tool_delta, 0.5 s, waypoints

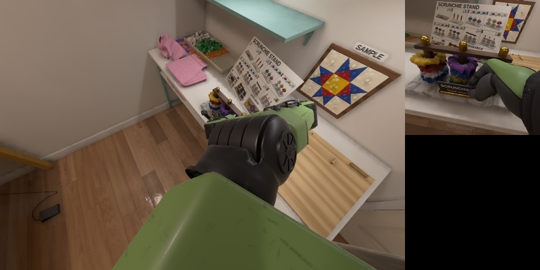R 106 596 421, -13 88 46, 90 -9 42, 0, tips 15 40 123, 25 51 125, 6 53 125, -11 43 56. Base. Head -58 60. Camera 1418, 0 87 50, 100 0 0

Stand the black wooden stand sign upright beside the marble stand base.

R501502498500499500500t500518492i495487494m499491495r500500500 B500500500
